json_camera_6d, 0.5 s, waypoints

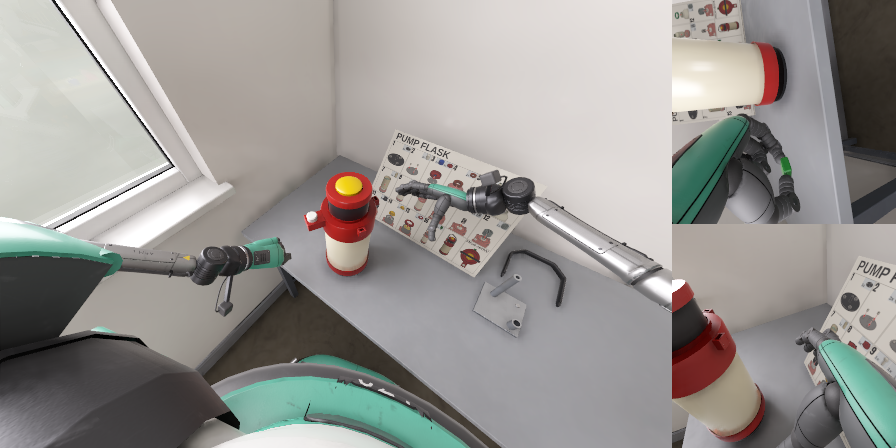R 191 -22 579, -69 59 42, -29 -75 59, 96, tips 15 -36 106, 21 130 107, 4 130 108, -13 131 104, -31 124 85. L -183 87 661, -15 -5 99, -99 2 -15, 5, tips 17 -32 106, 19 -60 108, 7 -44 67, -10 -41 60, -21 -40 54. Base. Head 19 48. Camera 1345, -2 -62 -79
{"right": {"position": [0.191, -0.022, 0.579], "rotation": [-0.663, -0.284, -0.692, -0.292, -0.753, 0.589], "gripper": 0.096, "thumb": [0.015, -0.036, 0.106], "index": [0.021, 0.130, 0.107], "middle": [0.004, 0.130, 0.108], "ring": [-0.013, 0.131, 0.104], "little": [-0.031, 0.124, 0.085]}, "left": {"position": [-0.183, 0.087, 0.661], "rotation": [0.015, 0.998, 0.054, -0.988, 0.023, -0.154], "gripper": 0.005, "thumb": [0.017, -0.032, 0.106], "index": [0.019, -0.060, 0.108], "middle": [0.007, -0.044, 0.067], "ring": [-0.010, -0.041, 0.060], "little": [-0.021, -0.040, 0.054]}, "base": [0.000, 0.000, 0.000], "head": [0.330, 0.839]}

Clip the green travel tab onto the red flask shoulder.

{"right": {"position": [0.228, -0.022, 0.565], "rotation": [-0.839, -0.081, -0.537, -0.300, -0.756, 0.582], "gripper": 0.096, "thumb": [0.015, -0.037, 0.106], "index": [0.021, 0.130, 0.107], "middle": [0.004, 0.130, 0.108], "ring": [-0.013, 0.130, 0.105], "little": [-0.031, 0.125, 0.084]}, "left": {"position": [-0.182, 0.098, 0.593], "rotation": [-0.122, 0.980, -0.155, -0.984, -0.140, -0.109], "gripper": 0.000, "thumb": [0.017, -0.036, 0.104], "index": [0.020, -0.053, 0.104], "middle": [0.007, -0.045, 0.063], "ring": [-0.010, -0.042, 0.057], "little": [-0.021, -0.041, 0.052]}, "base": [0.000, 0.000, 0.000], "head": [0.330, 0.839]}
